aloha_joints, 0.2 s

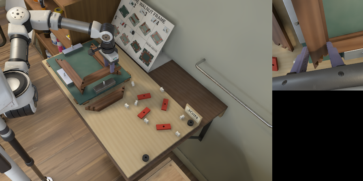R joints -70 108 94 111 74 80 -40, 688 115 110, 0 0 -100, -3 100 0, 42. Torso joints 687. Base. Camera 260 -658 1028, 39 49 -78, 82 -58 5
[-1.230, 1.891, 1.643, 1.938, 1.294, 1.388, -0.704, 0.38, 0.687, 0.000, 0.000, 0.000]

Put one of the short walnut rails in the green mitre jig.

[-1.224, 1.870, 1.676, 1.938, 1.321, 1.367, -0.716, 0.29, 0.687, 0.000, 0.000, 0.000]
